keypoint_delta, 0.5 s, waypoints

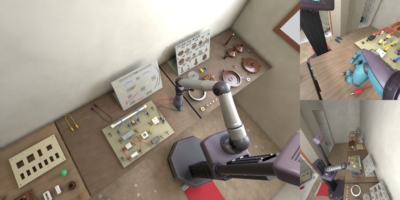R 386 1255 489, 40 90 -17, -39 0 -92, 10, tips 18 29 106, 17 65 108, 6 44 74, -10 40 66, -21 39 60. Base. Camera 1323, 8 91 40, 100 -9 0

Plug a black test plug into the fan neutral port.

R497545472493498564527498551t500499500i500500500m500500500r500500500l500500500 B500500500
